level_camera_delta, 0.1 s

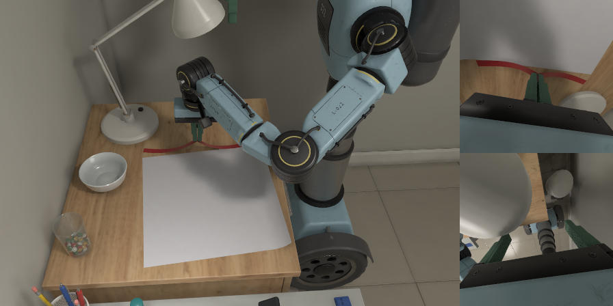R 4 475 989, 0 100 0, -6 0 100, 110. L -86 748 797, -4 100 7, -100 -4 -8, 2. Camera 813, 0 71 70, 100 0 0

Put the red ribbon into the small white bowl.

R500500500 L491457470503500505501
